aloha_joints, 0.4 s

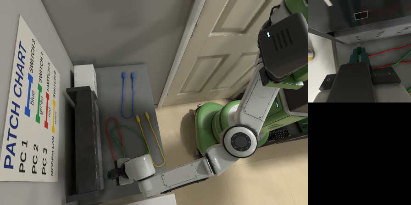R joints -75 69 105 51 -89 -33 12, 861 428 57, 53 12 -84, 23 -97 0, 13. Torso joints 540. Base. Camera 779 457 919, -9 -41 -91, -99 -4 12
[-1.315, 1.203, 1.831, 0.884, -1.555, -0.580, 0.209, 0.13, 0.540, 0.000, 0.000, 0.000]

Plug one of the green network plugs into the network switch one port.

[-1.305, 1.196, 1.820, 0.869, -1.561, -0.575, 0.231, 0.00, 0.540, 0.000, 0.000, 0.000]
